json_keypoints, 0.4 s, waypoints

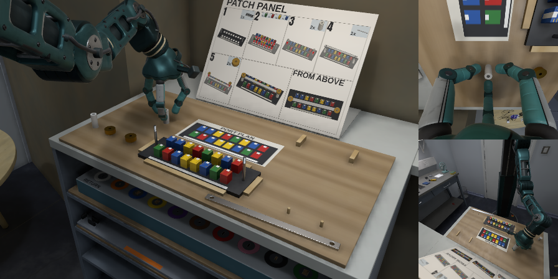R 662 -91 44, 0 0 -100, -53 85 0, 32, tips 0 -25 152, 21 12 152, -22 12 152. Base. Camera -178 -289 464, 86 9 -51, 10 -99 0
{"arm": {"points": [661.3, -90.9, 163.6, 675.5, -113.1, 43.6, 647.7, -68.6, 43.5], "thumb": [0.0, -24.5, 152.4], "index": [20.9, 12.1, 152.3], "middle": [-21.5, 12.4, 152.4]}, "base": [0.0, 0.0, 0.000]}

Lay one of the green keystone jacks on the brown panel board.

{"arm": {"points": [652.8, -92.1, 204.2, 667.1, -114.5, 84.2, 639.0, -69.6, 84.2], "thumb": [0.0, -24.9, 152.3], "index": [21.2, 12.9, 152.5], "middle": [-21.8, 12.6, 152.4]}}
